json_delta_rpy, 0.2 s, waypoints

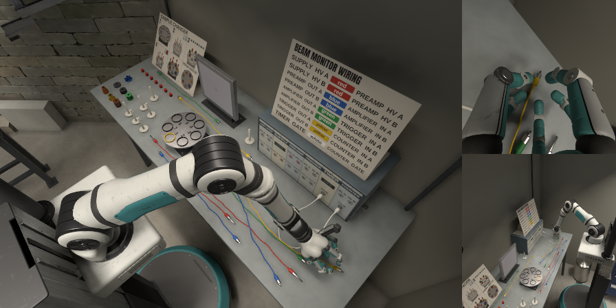R 545 -443 53, 21 -69 -69, -97 -8 -22, 43, tips 0 -29 147, 28 -9 146, 17 24 147, -18 24 147, -28 -10 147. Base. Camera 186 -435 1064, 34 46 -82, 74 -67 -7

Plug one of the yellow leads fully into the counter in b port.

{"arm": {"position": {"x": 8.1, "y": -23.6, "z": -5.3}, "rotation": {"roll": 0.0, "pitch": -0.2, "yaw": -2.5}, "thumb": {"thumb_x": 0.0, "thumb_y": -0.1, "thumb_z": 0.0}, "index": {"index_x": 0.1, "index_y": -0.1, "index_z": 0.0}, "middle": {"middle_x": -0.2, "middle_y": 0.1, "middle_z": 0.0}, "ring": {"ring_x": 0.2, "ring_y": 0.6, "ring_z": 0.5}, "little": {"little_x": 0.2, "little_y": -0.1, "little_z": 0.0}}}
